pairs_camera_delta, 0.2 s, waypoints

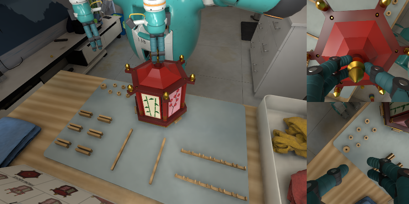R -232 -229 622, 8 69 72, 50 60 -63, 30, tips 0 -24 145, 12 23 146, -12 23 147. L 13 -155 530, 6 66 74, -7 -74 67, 17, tips 0 17 146, 12 -17 147, -12 -17 146. Base. Camera 1340, -7 -67 -74

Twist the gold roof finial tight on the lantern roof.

R: position x=+0 y=+0 z=+0 thumb thumb_x=+0 thumb_y=+1 thumb_z=+0 index index_x=+0 index_y=+0 index_z=+0 middle middle_x=+0 middle_y=+1 middle_z=+0 | L: position x=+0 y=+0 z=+0 rotation rx=+0.6 ry=+6.5 rz=+7.2 grip=-15 thumb thumb_x=+0 thumb_y=-12 thumb_z=-4 index index_x=+0 index_y=+9 index_z=-3 middle middle_x=+0 middle_y=+8 middle_z=-3 | base forward=+0 left=+0 turn_left=+0.0
